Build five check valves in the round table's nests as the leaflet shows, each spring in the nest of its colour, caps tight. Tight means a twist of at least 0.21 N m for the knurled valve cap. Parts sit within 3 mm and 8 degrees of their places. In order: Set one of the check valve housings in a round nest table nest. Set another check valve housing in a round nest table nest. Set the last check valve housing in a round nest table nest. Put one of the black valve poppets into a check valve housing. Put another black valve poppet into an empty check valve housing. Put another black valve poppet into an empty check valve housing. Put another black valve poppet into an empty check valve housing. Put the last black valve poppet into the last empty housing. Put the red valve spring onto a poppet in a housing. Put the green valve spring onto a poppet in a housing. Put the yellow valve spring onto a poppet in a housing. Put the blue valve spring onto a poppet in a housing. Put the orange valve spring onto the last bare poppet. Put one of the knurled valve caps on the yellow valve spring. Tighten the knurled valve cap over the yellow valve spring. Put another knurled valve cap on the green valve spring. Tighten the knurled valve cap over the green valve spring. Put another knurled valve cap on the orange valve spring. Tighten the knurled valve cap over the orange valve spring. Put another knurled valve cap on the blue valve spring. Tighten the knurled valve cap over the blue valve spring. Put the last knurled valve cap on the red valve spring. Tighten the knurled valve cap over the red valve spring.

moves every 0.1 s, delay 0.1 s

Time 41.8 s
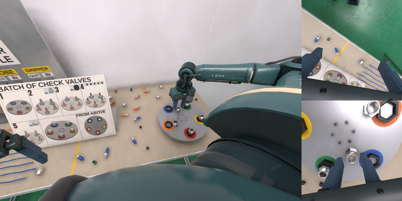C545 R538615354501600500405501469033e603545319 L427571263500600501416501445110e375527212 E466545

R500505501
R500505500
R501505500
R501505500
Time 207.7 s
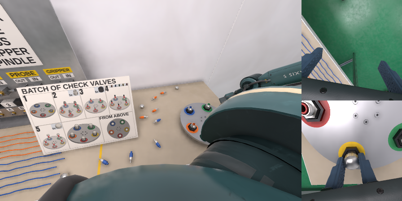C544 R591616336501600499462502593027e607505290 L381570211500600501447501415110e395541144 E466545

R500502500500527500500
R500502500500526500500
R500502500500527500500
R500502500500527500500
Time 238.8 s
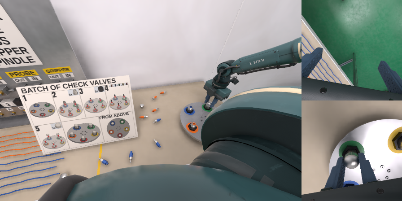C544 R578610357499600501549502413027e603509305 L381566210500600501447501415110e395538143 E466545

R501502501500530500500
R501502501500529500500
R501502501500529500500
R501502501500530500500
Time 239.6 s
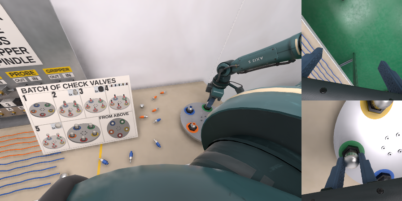C544 R578611357500600501458501409027e601507307 L381566210500600501447501415110e395538143 E466545

R501502500500514499500
R501502500501504500500
hold
hold
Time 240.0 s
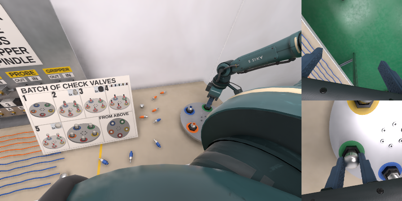C544 R577614360501600501443501418027e599509309 L381569211500600501447501415110e395541145 E466545

R501502501500500500514
R501502501500500500508
R500502500
hold
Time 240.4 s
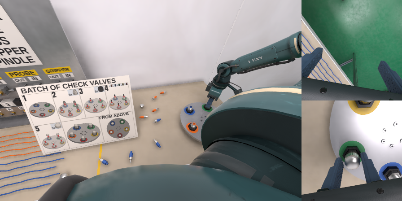C544 R577615360501600501443501418035e599509309 L381569211500600501447501415110e395541144 E466545

hold
hold
R501499500500492500500
R501499500500471500500
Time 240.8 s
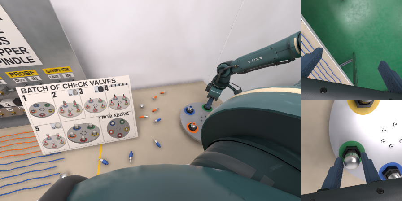C544 R577615360501600501444501417035e599509309 L381569211500600501447501415110e395541144 E466545

R500500500500453500500
R499500500500447500500
R500500500500447500500
R500501500500447500500
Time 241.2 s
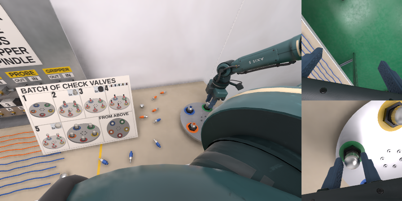C544 R577614359500600501499501400035e601511308 L381569211500600501447501415110e395541144 E466545

R500500501501446500500
R500500500501446500500
R500500500500446500500
R500500500500447500500
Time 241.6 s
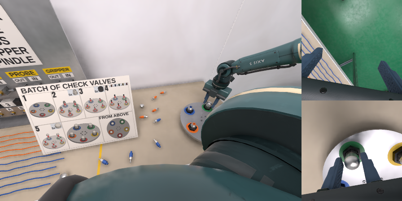C544 R577614359499600501578502438035e603513307 L381569211500600501447501415110e395541144 E466545

R500500500500447500500
R500500500500446500500
R501500500500446500500
R500500500501446500500
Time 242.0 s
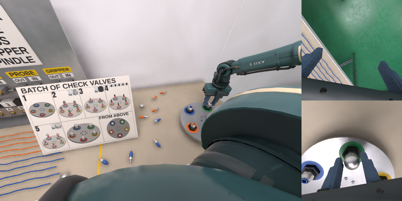C544 R577614359498600500600502503035e604515306 L381569211500600501447501415110e395541144 E466545

R500500500501446500500
R500500500500446500500
R500500500500446500500
R500500500500447500500
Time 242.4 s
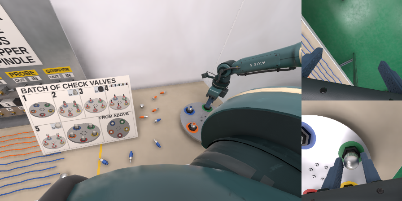C544 R578614359499600499559502581035e605516305 L381569211500600501447501415110e395541144 E466545

R500500500500447500500
R500500500500446500500
R500500500500446500500
R500500500500446500500
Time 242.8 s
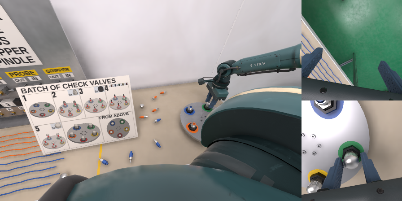C544 R578614360500600499493501600035e606517305 L381569211500600501447501415110e395541144 E466545

R500500500500446500500
R500500500500447500500
R500500500500446500500
R500500500500446500500
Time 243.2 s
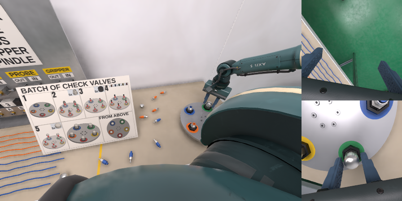C544 R577614360501600499417501555035e606518304 L381569211500600501447501415110e395541144 E466545

R500500500500455500500
R500500500500475500500
hold
hold
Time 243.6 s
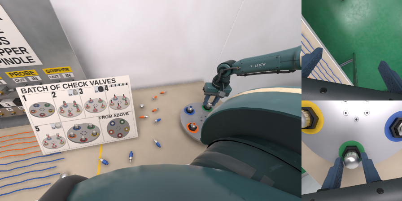C544 R577614360501600500400501506035e606519304 L381569211500600501447501415110e395541144 E466545

R500500500500501500488
hold
hold
hold
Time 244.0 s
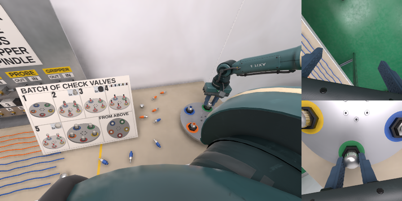C544 R577614360501600500400501507027e607519304 L381569211500600501447501415110e395541144 E466545

hold
R500500500500500500494
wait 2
R500501500500506500500
R500501500500521500500
R500502500500533500500
R500503500500538500500
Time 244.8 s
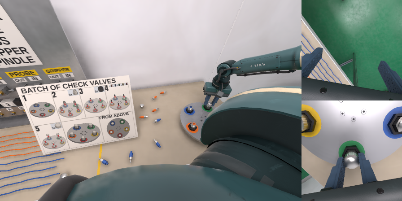C544 R577614360501600499402501520027e606519304 L381569211500600501447501415110e395541145 E466545

R500502500500539500500
R500502500500539500500
R500502500500539500500
R500502500500539500500
